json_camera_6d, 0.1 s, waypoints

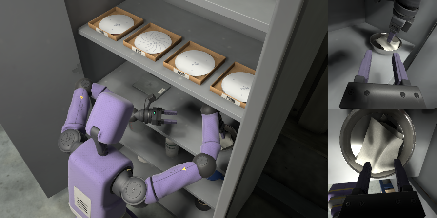R 224 106 1284, 29 57 77, 86 20 -48, 41. L 43 35 1285, 100 6 0, -5 74 -67, 37. Camera 1110, 0 -66 -75
{"right": {"position": [0.224, 0.106, 1.284], "rotation": [0.427, -0.796, 0.430, 0.855, 0.201, -0.478], "gripper": 0.041}, "left": {"position": [0.043, 0.035, 1.285], "rotation": [0.045, -0.664, -0.746, -0.045, 0.745, -0.666], "gripper": 0.037}}

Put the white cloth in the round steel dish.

{"right": {"position": [0.226, 0.112, 1.284], "rotation": [-0.017, -0.773, 0.634, 0.973, -0.158, -0.166], "gripper": 0.034}, "left": {"position": [0.043, 0.036, 1.284], "rotation": [0.045, -0.664, -0.746, -0.045, 0.745, -0.666], "gripper": 0.037}}
